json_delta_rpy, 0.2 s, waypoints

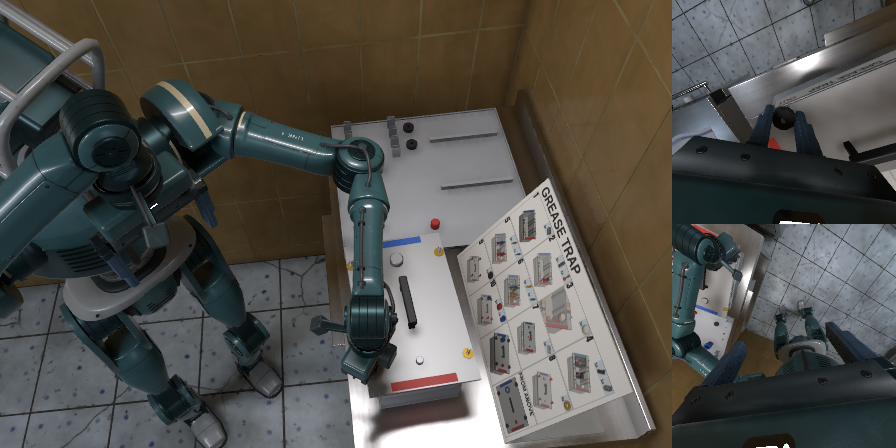R 351 28 562, 0 0 -100, 0 -100 0, 110. L 529 191 159, -1 -1 -100, -29 96 -1, 29. Base. Camera 794 -47 1144, -45 34 -83, 69 72 -7

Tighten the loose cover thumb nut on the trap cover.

{"right": {"position": {"x": 0.0, "y": 0.2, "z": 0.1}}, "left": {"position": {"x": 0.6, "y": 1.2, "z": 1.0}, "rotation": {"roll": -0.2, "pitch": -0.7, "yaw": -26.5}, "grip": 0.21}, "base": {"forward": 0.2, "left": 0.1, "turn_left": 0.0}}
